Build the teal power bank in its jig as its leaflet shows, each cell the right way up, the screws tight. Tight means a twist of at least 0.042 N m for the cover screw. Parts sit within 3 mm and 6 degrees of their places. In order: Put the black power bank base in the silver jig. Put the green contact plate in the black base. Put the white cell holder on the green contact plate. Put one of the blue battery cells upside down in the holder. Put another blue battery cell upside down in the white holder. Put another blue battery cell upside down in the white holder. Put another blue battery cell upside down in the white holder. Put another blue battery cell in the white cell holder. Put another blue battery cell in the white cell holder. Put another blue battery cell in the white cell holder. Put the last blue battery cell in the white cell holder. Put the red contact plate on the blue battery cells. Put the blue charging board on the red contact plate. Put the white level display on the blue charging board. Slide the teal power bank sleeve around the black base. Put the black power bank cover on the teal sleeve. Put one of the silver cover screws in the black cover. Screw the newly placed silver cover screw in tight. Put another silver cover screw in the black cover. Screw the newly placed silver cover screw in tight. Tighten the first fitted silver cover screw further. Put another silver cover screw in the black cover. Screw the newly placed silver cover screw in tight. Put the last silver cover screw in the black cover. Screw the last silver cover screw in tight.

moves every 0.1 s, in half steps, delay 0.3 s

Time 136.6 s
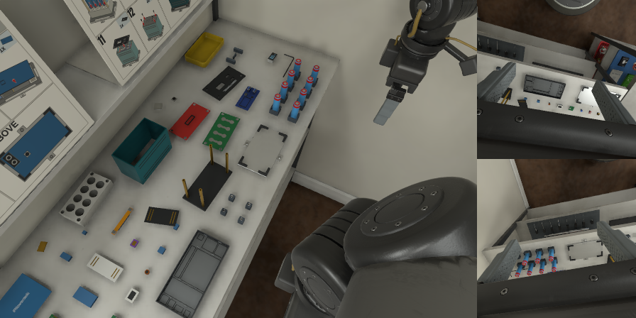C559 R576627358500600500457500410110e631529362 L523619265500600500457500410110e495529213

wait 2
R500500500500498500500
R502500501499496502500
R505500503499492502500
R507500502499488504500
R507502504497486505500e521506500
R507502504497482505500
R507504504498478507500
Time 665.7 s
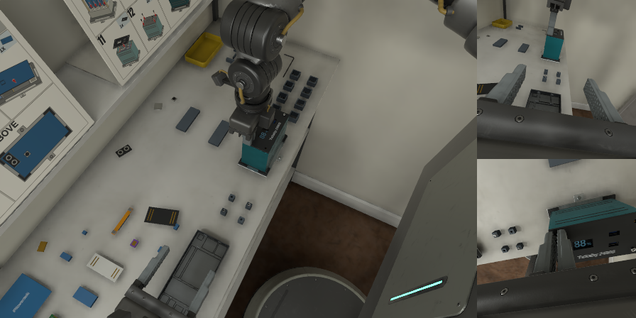C559 R509659356500600500547500588006e545566399 L481652287546514588589500454084e448602174

R500500500500510500500
R500500500500508500500
R500500500500508500500
R500500500500506500500
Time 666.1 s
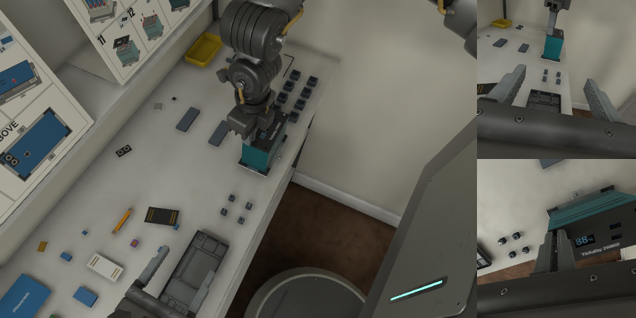C559 R509659356500600500558500581006e545567399 L481652287546514588589500454084e448602174

R500500500500506500500
R500500500500508500500
R500500500500508500500
R500500500500508500500
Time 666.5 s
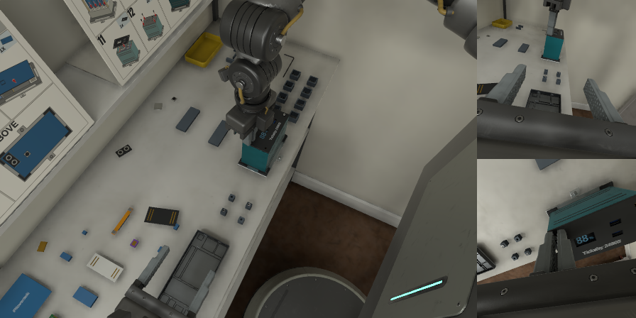C559 R509659356500600500563500578006e545567399 L481652287546514588589500454084e448602174

R500500500500508500500
R500500500500508500500
R500500500500508500500
R500500500500508500500
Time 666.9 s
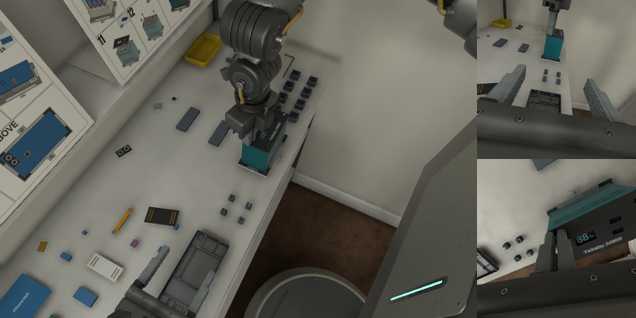C559 R509659356500600500567500574006e545567399 L481652287546514588589500454084e448602174

R500500500500506500500
R500500500500506500500
R500500500500508500500
R500500500500508500500
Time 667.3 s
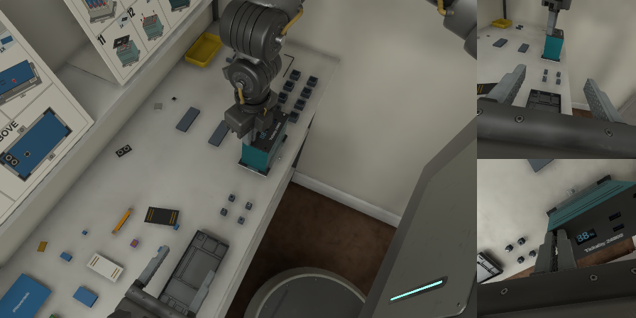C559 R509659356500600500571500570006e545568399 L481652287546514588589500454084e448602174

R500500500500512500500
R500500500500516500500
R500500500500520500500
R500500500500522500500
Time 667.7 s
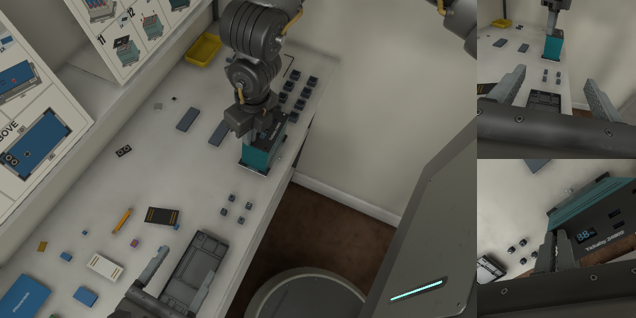C559 R509659356500600500575500567006e545568399 L481652287546514588589500454084e448602174

R500500500500524500500
R500500500500524500500
R500500500500522500500
R500500500500522500500
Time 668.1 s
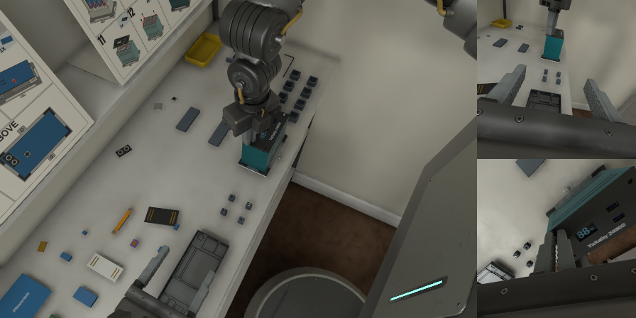C559 R509659356500600500583500556006e545568399 L481652287546514588589500454084e448602174

R500500500500522500500
R500500500500522500500
R500500500500522500500
R500500500500522500500
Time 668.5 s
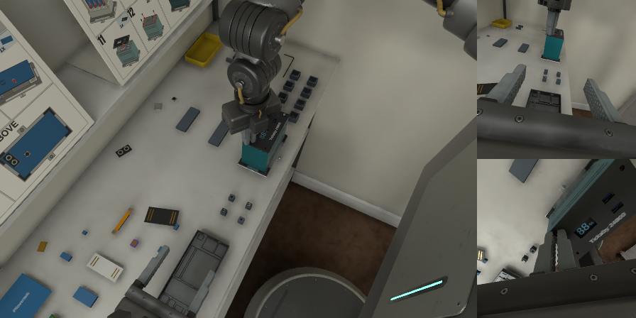C559 R509659356500600500591500542006e545569399 L481652287546514588589500454084e448602174

R500500500500518500500
hold
hold
hold
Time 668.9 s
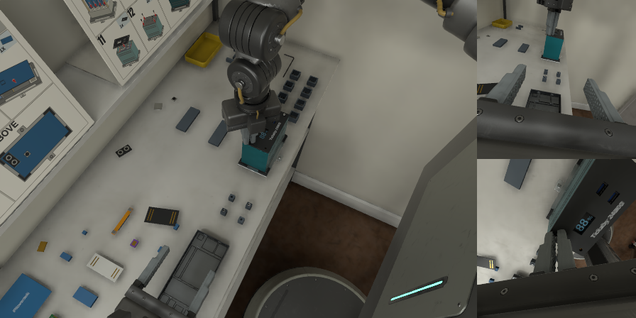C559 R509659356500600500596500527006e545570399 L481652287546514588589500454084e448602174

R500500500500516500500
R500500500500542500500
R500500500500562500500
R500500500500560500500
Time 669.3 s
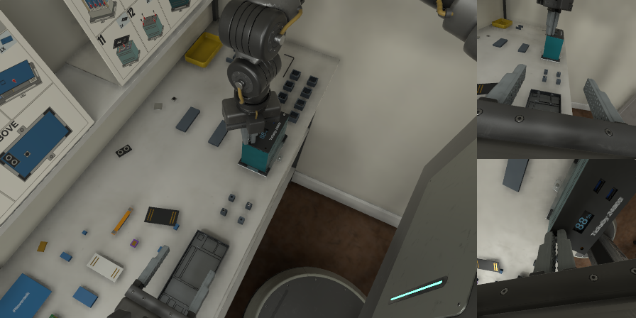C559 R509659356500600500597500523006e545570399 L481652287546514588589500454084e448602174

R500500500500542500500
R500500500500530500500
R500500500500524500500
R500500500500524500500
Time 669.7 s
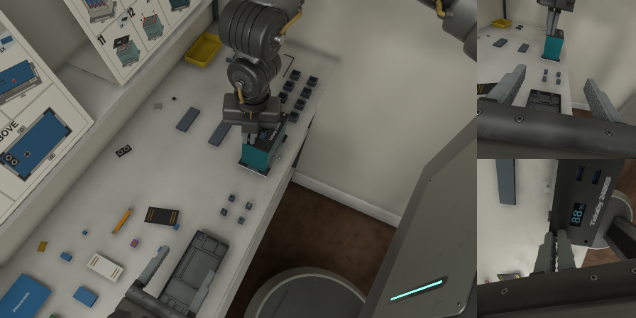C559 R509659356500600500599500487006e546571400 L481652287546514588589500454084e448602174

R500500500500522500500
R500500500500522500500
R500500500500524500500
R500500500500524500500
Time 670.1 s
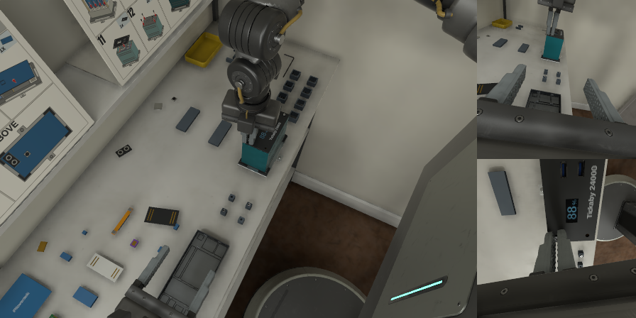C559 R509659356500600500594500467006e546572400 L481652287546514588589500454084e448602174

R500500500500490500500
hold
hold
hold
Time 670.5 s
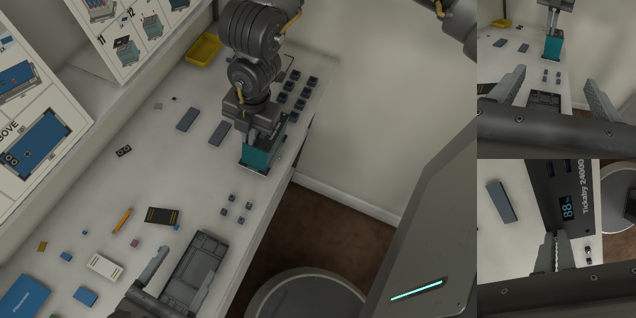C559 R509659356500600500588500452006e546573400 L481652287546514588589500454084e448602174

hold
R500500500500500500514
R500500500500500500507
hold
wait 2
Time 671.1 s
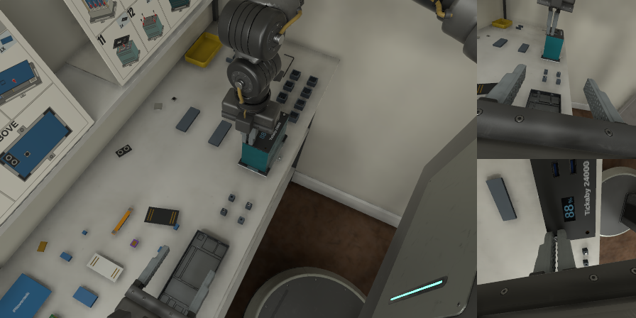C559 R509659356501600500591500459006e546573400 L481652287546514588589500454084e448602174

hold
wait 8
R500500500500486500500
R500500500500462500500
R500500500500444500500
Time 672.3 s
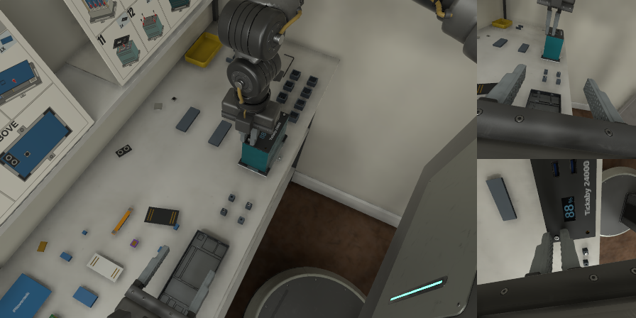C559 R509659356500600500591500459013e546573400 L481652287546514588589500454084e448602174

R502500499500436500500
R502500499500434500500
R500500500500436500500
R500500500500436500500
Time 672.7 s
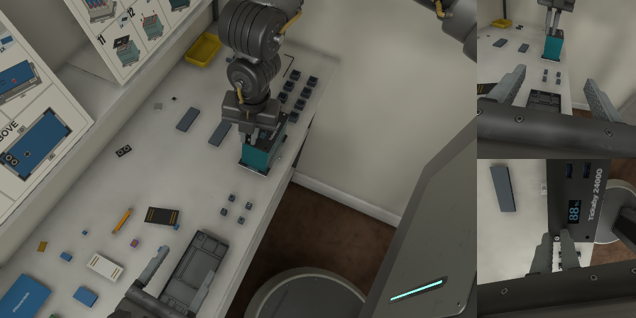C559 R509659356500600500598500481013e546572400 L481652287546514588589500454084e448602174

R500500500500436500500
R502500499500436500500
R500500500501450502500
R499500498501476502500
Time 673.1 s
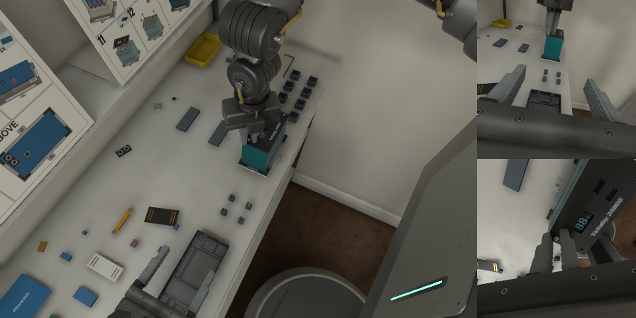C559 R509659356501600500596499528013e545571399 L481652287546514588589500454084e448602174

R500500500500494500500
R500500500
hold
hold
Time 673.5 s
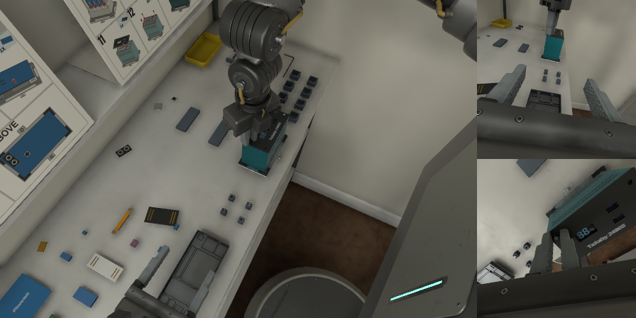C559 R509659356500600501581500559013e545571399 L481652287546514588589500454084e448602174

hold
hold
R500500500500500500488
hold
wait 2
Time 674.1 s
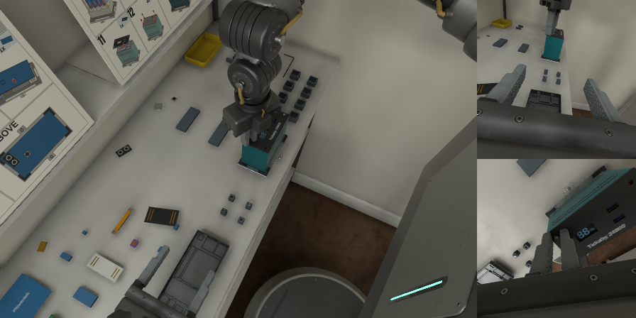C559 R509659356500600501581500559013e545571399 L481652287546514588589500454084e448602174

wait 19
R500500500500506500500
R500500500500514500500
R500500500500520500500
R500500500500518500500
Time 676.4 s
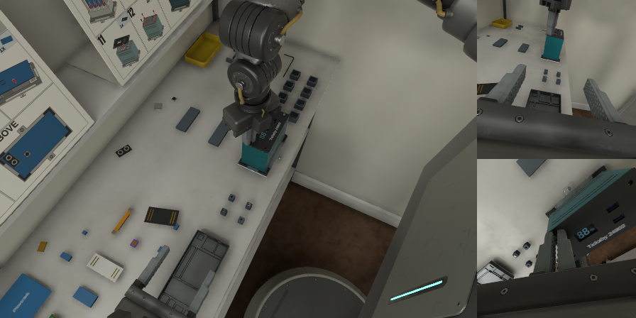C559 R509659356500600501581500559006e545571399 L481652287546514588589500454084e448602174

R500500500500514500500
R500500500500510500500
R500500500500508500500
R500500500500508500500
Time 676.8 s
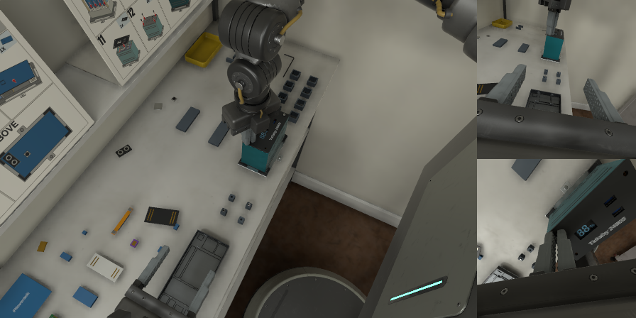C559 R509659356500600501587500549006e545571399 L481652287546514588589500454084e448602174

R500500500500508500500
R500500500500508500500
R500500500500508500500
R500500500500508500500
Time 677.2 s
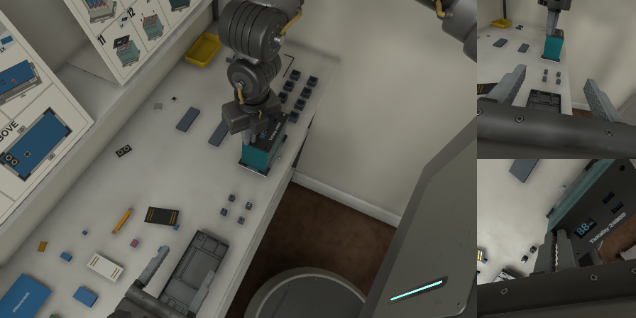C559 R509659356500600501590499543006e545571399 L481652287546514588589500454084e448602174

R500500500500508500500
R500500500500498500500
hold
hold
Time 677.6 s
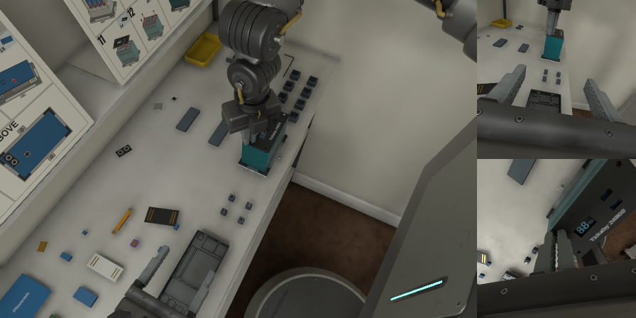C559 R509659356500600501592499538006e545572399 L481652287546514588589500454084e448602174

hold
hold
R500500500500500500514
R500500500500500500507
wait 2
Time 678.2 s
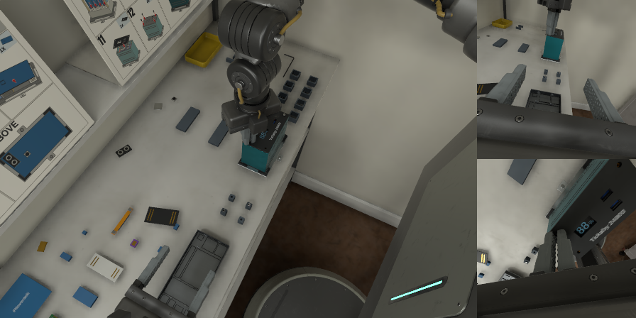C559 R509659356500600501592499539006e545572399 L481652287546514588589500454084e448602174

hold
hold
hold
hold
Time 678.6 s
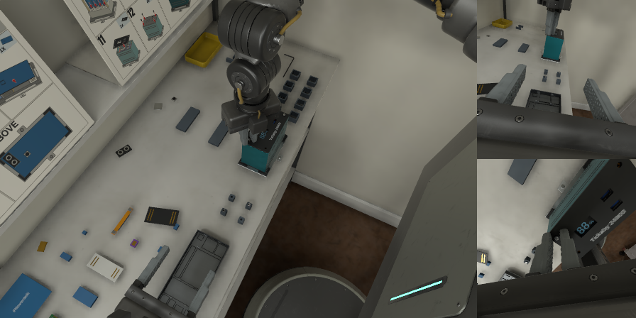C559 R509659356500600501592499539013e545572399 L481652287546514588589500454084e448602174

hold
hold
hold
R500498500
R500496500e498486499
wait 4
R500500500500500500488
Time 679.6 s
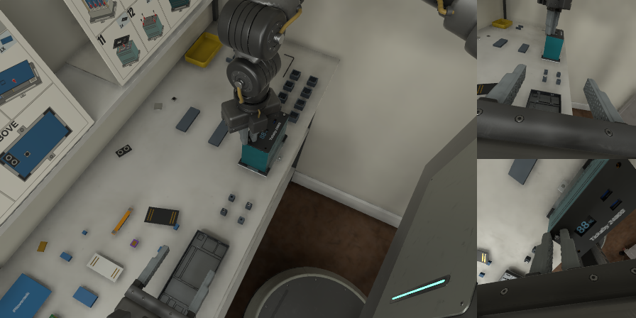C559 R509659356500600501592499539013e545570399 L481652287546514588589500454084e448602174

hold
hold
hold
hold
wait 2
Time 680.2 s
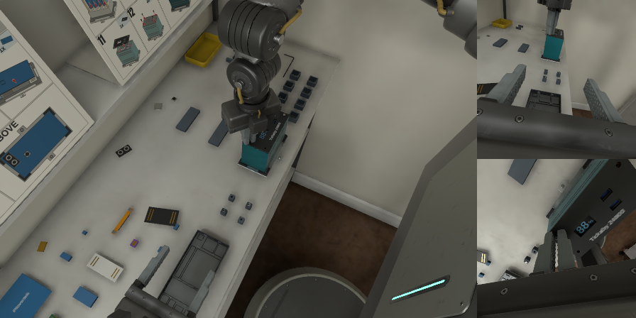C559 R509659356501600501592499539006e545570399 L481652287546514588589500454084e448602174

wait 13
R500500500500506500500
R500500500500520500500
R500500500500530500500
R500500500500528500500
R500500500500520500500
R500500500500512500500
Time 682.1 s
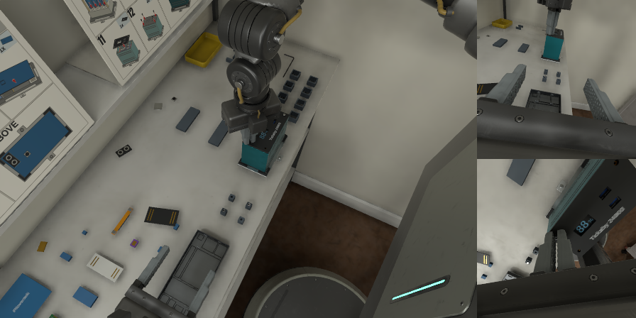C559 R509659356501600501594499534005e545570399 L481652287546514588589500454084e448602174

R500500500500510500500
R500500500500512500500
R500500500500512500500
R500500500500510500500
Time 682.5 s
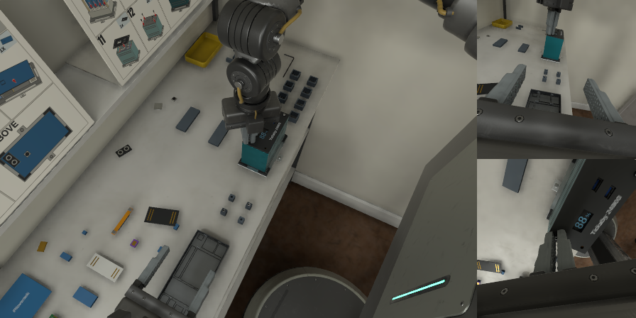C559 R509659356501600500598499519005e545571399 L481652287546514588589500454084e448602174

R500500500501510502500
R500500500501510502500
R500500500500512500500
R500500500500512500500
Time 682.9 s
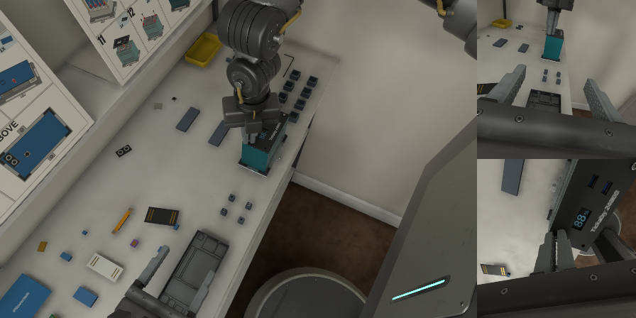C559 R509659356501600500599499512005e545571399 L481652287546514588589500454084e448602174

R500500500500510500500
R500500500500510500500
R500500500500512500500
R500500500500512500500
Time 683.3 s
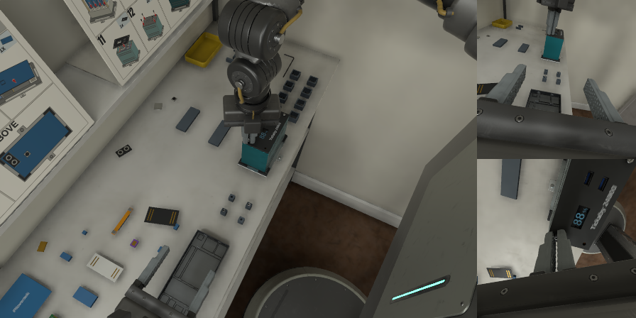C559 R509659356500600501600500504005e545572399 L481652287546514588589500454084e448602174

R500500500500510500500
R500500500500510500500
R500500500500512500500
R500500500500512500500
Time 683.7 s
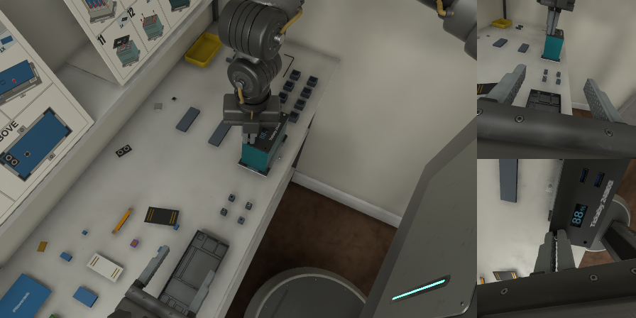C559 R509659356500600500600500496005e546572399 L481652287546514588589500454084e448602174

R500500500500510500500
R500500500500498500500
hold
hold
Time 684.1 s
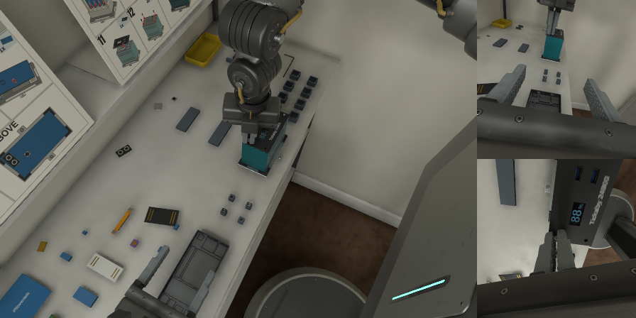C559 R509659356500600501599500488005e546572399 L481652287546514588589500454084e448602174

hold
hold
R500500500500500500514
R500500500500500500507
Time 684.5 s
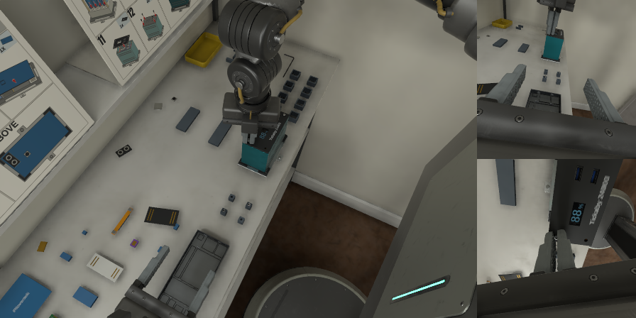C559 R509659356500600501599500489005e546572399 L481652287546514588589500454084e448602174

hold
hold
hold
hold
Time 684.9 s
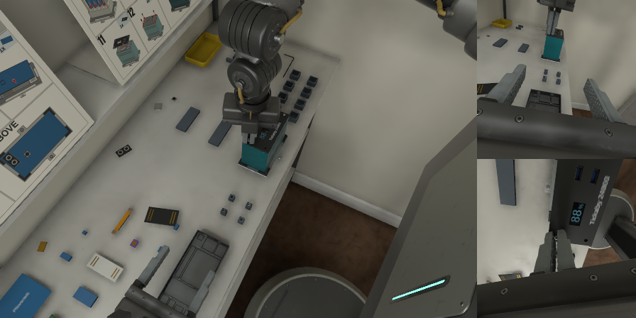C559 R509659356500600501599500489007e546572399 L481652287546514588589500454084e448602174

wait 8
R500500500500486500500
R500500500500462500500
R500500500500444500500
R500500500500436500500
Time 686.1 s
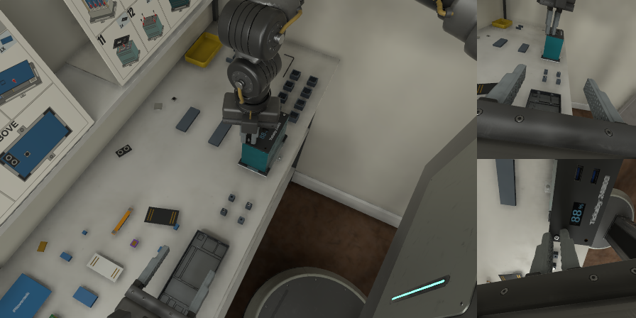C559 R509659356500600501600500490012e546572399 L481652287546514588589500454084e448602174

R502500499500436500500
R502500499500436500500
R500498500500436500500
R500498500500436500500
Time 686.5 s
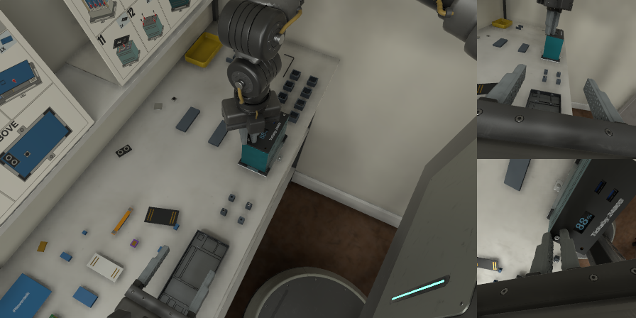C559 R509659356500600501595500530012e545572399 L481652287546514588589500454084e448602174

R500500500500436500500
R500500500499450498500
R500500500500474500500
R500500500
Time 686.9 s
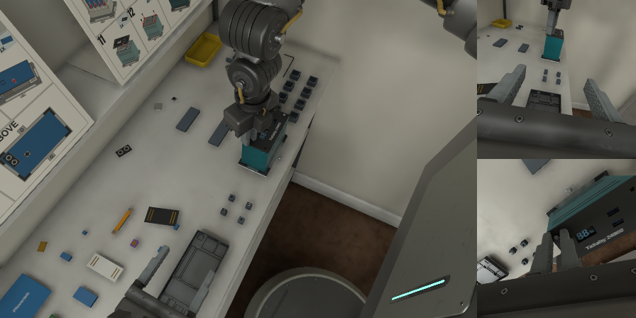C559 R509659356500600501572500569012e545571399 L481652287546514588589500454084e448602174

R500500500500500500500
hold
hold
hold
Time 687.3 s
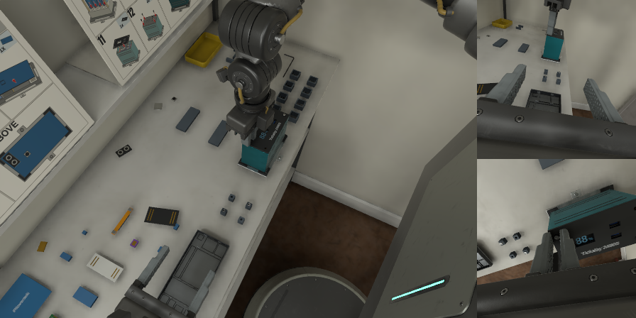C559 R509659356500600501559500581012e545570399 L481652287546514588589500454084e448602174

hold
R500500500500500500488
hold
hold
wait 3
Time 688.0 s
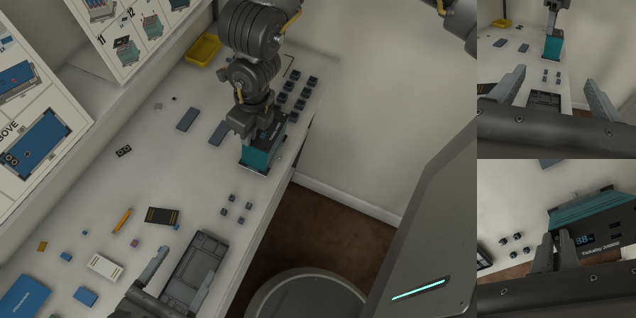C559 R509659356500600501559499581006e545570399 L481652287546514588589500454084e448602174

hold
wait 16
R500500500500506500500
R500500500500514500500
R500500500500520500500
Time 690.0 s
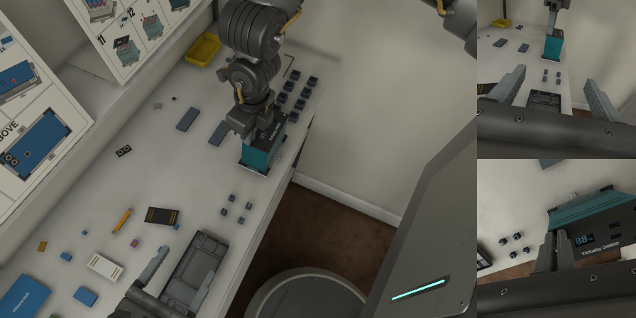C559 R509659356500600501559499581005e545570399 L481652287546514588589500454084e448602174

R500500500500520500500
R500500500500514500500
R500500500500510500500
R500500500500508500500
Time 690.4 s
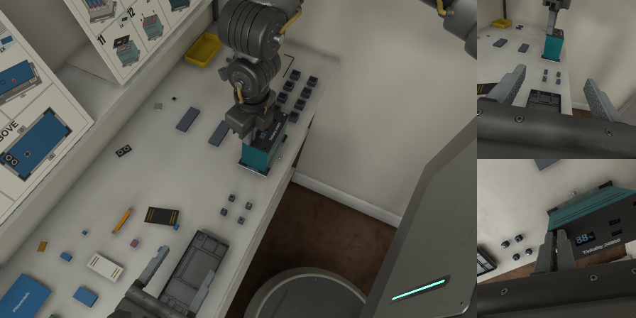C559 R509659356500600501565499576005e545571399 L481652287546514588589500454084e448602174

R500500500500508500500
R500500500500508500500
R500500500500508500500
R500500500500508500500
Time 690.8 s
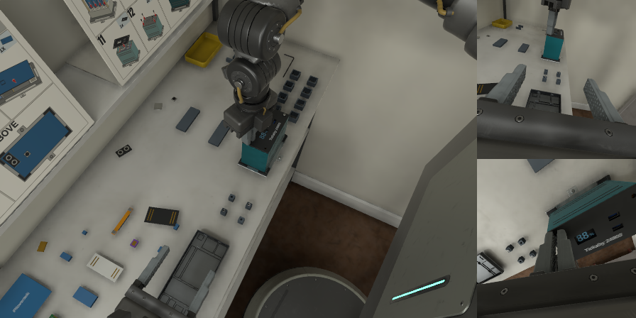C559 R509659356500600500571499570005e545571399 L481652287546514588589500454084e448602174

R500500500500508500500
R500500500500508500500
R500500500500508500500
R500500500500508500500
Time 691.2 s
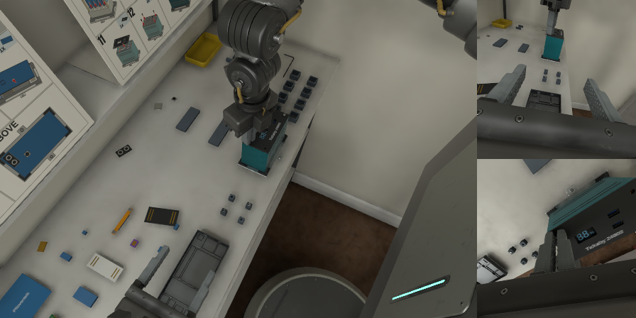C559 R509659356500600500575500566005e545571399 L481652287546514588589500454084e448602174

R500500500500506500500
R500500500500508500500
R500500500500508500500
R500500500500508500500
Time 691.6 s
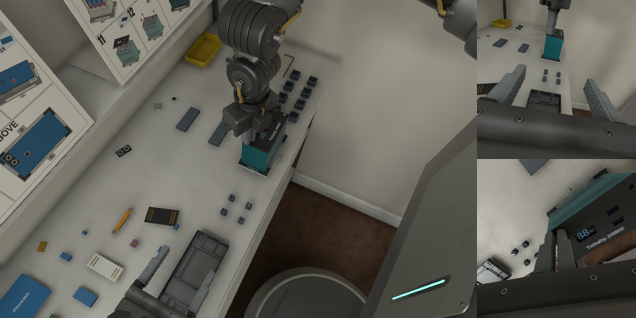C559 R509659356500600500579500562005e545571399 L481652287546514588589500454084e448602174

R500500500500508500500
R500500500500508500500
R500500500500510500500
R500500500500516500500
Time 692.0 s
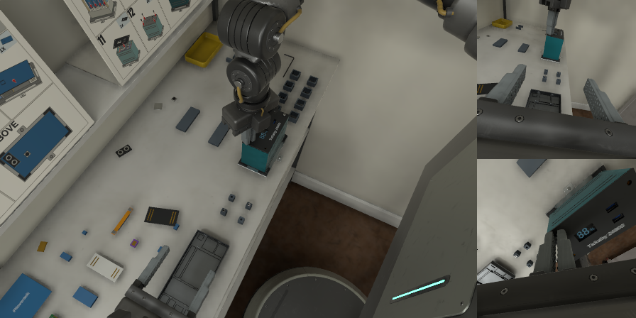C559 R509659356500600500582500558005e546572400 L481652287546514588589500454084e448602174

R502500499500522500500
R502500499500522500500
R502500499500522500500
R500500500500522500500
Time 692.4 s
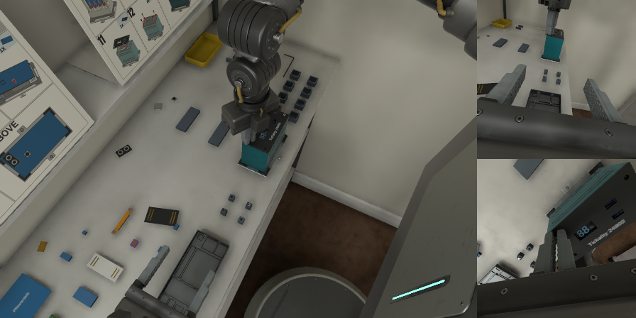C559 R509659356500600500586500551006e546572400 L481652287546514588589500454084e448602174

R500500500500522500500
R500500500500522500500
R500500500500524500500
R500500500500522500500
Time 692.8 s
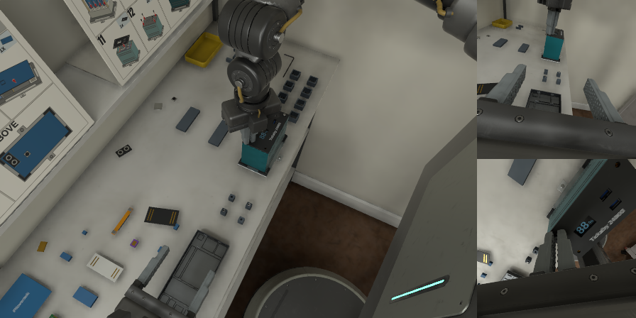C559 R509659356500600500593500536006e546573400 L481652287546514588589500454084e448602174

R500500500500522500500
R500500500500522500500
R500500500502522499500
R500500500500522500500
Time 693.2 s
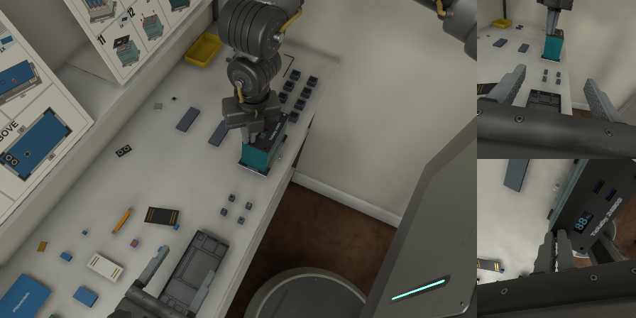C559 R509659356500600500598500520006e546573400 L481652287546514588589500454084e448602174

R500500500500522500500
R500500500500516500500
R500500500500508500500
hold
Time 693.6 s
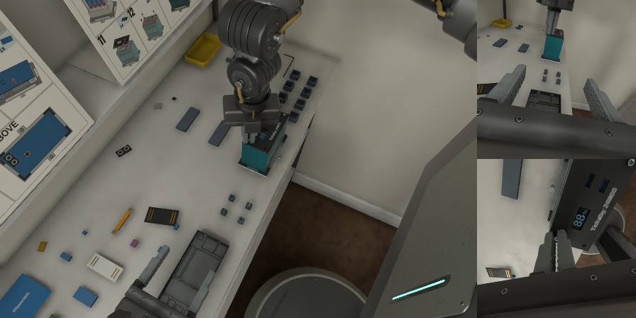C559 R509659356500600501600500504005e546574400 L481652287546514588589500454084e448602174

hold
R500500500500516500500
R502500499500546500500
R502500499500570500500
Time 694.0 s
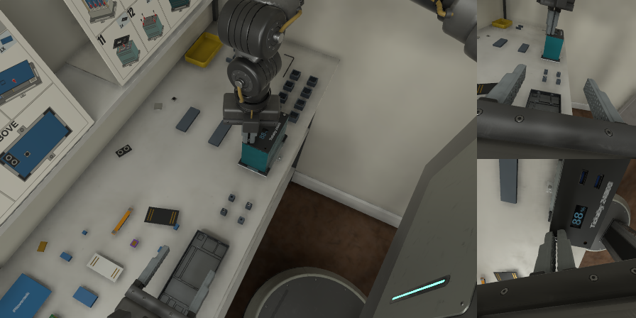C559 R509659356500600500600500496005e546574400 L481652287546514588589500454084e448602174

R502500499500578500500
R500500500500494500500
hold
hold
